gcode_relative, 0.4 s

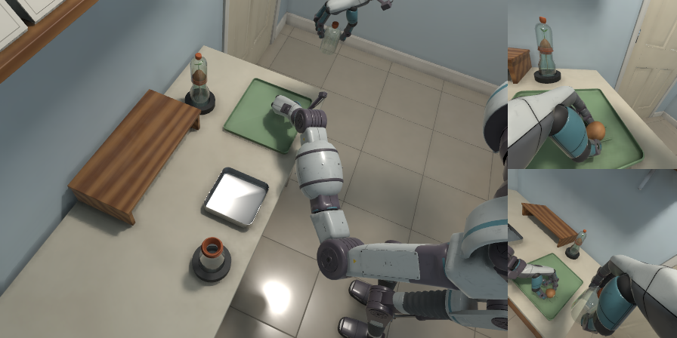R 647 -457 307, 0 0 -100, 97 26 0, 52, tips 22 21 153, 30 93 155, 6 93 155. L 703 -324 26, -1 -64 -77, -100 1 0, 17, tips 21 -31 153, 23 -84 154, 8 -54 84. Base. Camera 492 675 1130, 16 -52 -84, -90 -43 9

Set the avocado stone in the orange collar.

T1 G91 G1 X0.0 Y0.0 Z0.0 A0.0 B0.0 C0.0 S36.6
T2 G91 G1 X-0.4 Y2.5 Z15.7 A0.0 B0.0 C0.0 S2.2
T2 M100 (thumb) 0.7 -1.3 0.0
T2 M100 (index) -0.2 1.2 -0.3
T2 M100 (middle) 0.0 -1.0 -3.4
